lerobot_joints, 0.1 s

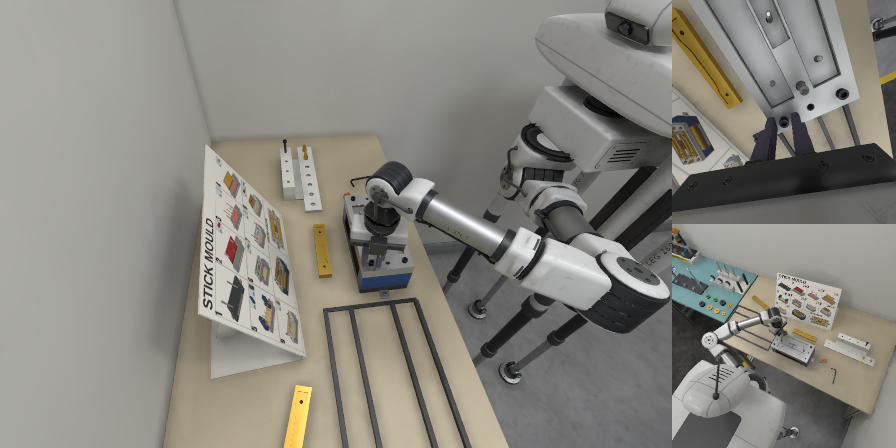R joints -76 102 80 122 75 92 59, 628 92 971, 0 0 -100, -96 27 0, 21. Torso joints 614. Base. Camera 813 497 1564, -16 -65 -74, -98 18 5
{"j1.pos": -76.1, "j2.pos": 101.8, "j3.pos": 80.2, "j4.pos": 122.1, "j5.pos": 75.0, "j6.pos": 91.8, "j7.pos": 58.6, "grip.pos": 19, "t1.pos": 613.6, "forward.pos": 0.0, "left.pos": 0.0, "turn_left.pos": 0.0}

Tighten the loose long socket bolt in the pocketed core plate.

{"j1.pos": -76.9, "j2.pos": 105.0, "j3.pos": 81.8, "j4.pos": 122.1, "j5.pos": 73.0, "j6.pos": 88.4, "j7.pos": 28.4, "grip.pos": 19, "t1.pos": 613.5, "forward.pos": 0.1, "left.pos": -0.1, "turn_left.pos": 0.0}
